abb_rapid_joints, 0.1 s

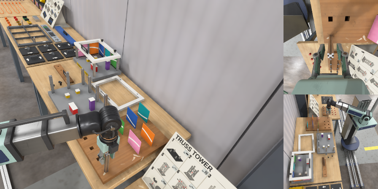R joints 121 98 69 67 0 -98 -111, -255 -504 104, 0 0 -100, -18 -98 0, 37. Torso joints 604. Base. Camera -575 -186 805, 44 -66 -61, -75 -64 15
MoveAbsJ [121.1,98.1,68.7,67.2,0.0,-98.4,-110.8], vmax, fine, tool0;
g_MoveTo 36.5;
Set_torso [603.6];
Set_base [0.0,0.0,0.0];

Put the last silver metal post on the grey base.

g_MoveTo 7.5;
